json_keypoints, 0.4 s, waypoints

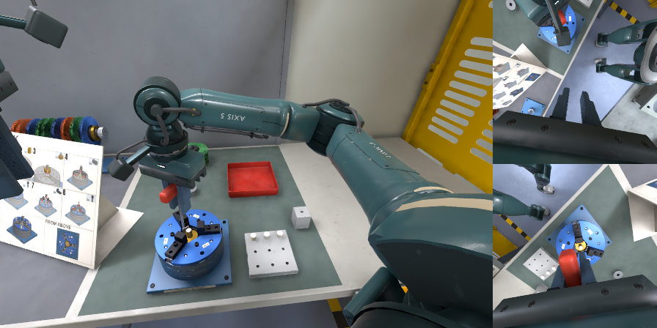R 441 -144 204, 0 2 -100, 86 51 1, 17. L 399 31 379, 0 0 -100, -96 27 0, 22. Base. Head -37 34. Camera 100 -53 525, 66 -50 -57, -60 -80 0
{"right": {"points": [440.4, -146.3, 323.9, 424.5, -153.6, 203.7, 456.7, -134.7, 204.1]}, "left": {"points": [398.2, 31.3, 499.5, 378.4, 36.9, 379.4, 418.7, 25.7, 379.5]}, "base": [0.0, 0.0, 0.000], "head": [-0.648, 0.602]}

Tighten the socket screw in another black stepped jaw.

{"right": {"points": [439.5, -135.4, 324.0, 436.9, -142.5, 203.8, 444.7, -124.1, 204.2]}, "left": {"points": [398.3, 31.1, 499.3, 378.5, 36.7, 379.3, 418.8, 25.5, 379.4]}, "base": [0.1, -0.2, 0.000]}
